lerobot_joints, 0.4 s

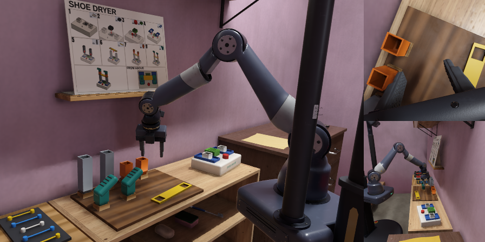R joints -46 49 73 -24 54 86, 493 344 865, 30 -16 -94, -44 -90 1, 63. Torso joints 465. Base. Camera -557 690 1227, 89 -40 -20, -40 -92 5
{"j1.pos": -46.1, "j2.pos": 49.3, "j3.pos": 72.9, "j4.pos": -23.8, "j5.pos": 54.3, "j6.pos": 85.7, "grip.pos": 57, "t1.pos": 464.6, "forward.pos": 0.0, "left.pos": 0.0, "turn_left.pos": 0.0}

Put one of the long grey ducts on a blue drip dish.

{"j1.pos": -50.0, "j2.pos": 49.9, "j3.pos": 71.6, "j4.pos": -25.6, "j5.pos": 49.5, "j6.pos": 74.5, "grip.pos": 57, "t1.pos": 464.6, "forward.pos": 0.0, "left.pos": 0.0, "turn_left.pos": 0.0}
